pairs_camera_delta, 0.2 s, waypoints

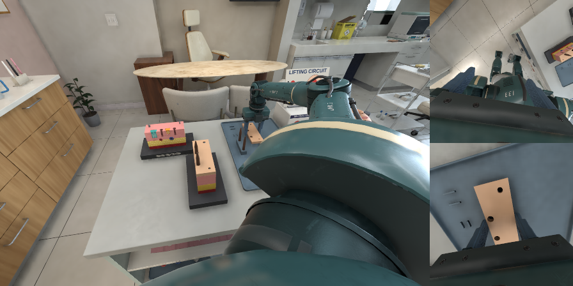R 179 -55 807, 0 77 64, 99 -10 13, 56. L -260 23 -43, 0 77 64, 62 -51 60, 110. Base. Head -52 40. Camera 1377, 0 -77 -64

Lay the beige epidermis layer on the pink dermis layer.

R: position x=+0 y=-10 z=-8 rotation rx=+0.1 ry=+0.0 rz=+0.0 grip=-14 | L: position x=+0 y=+0 z=+0 | base forward=+0 left=+0 turn_left=+0.0
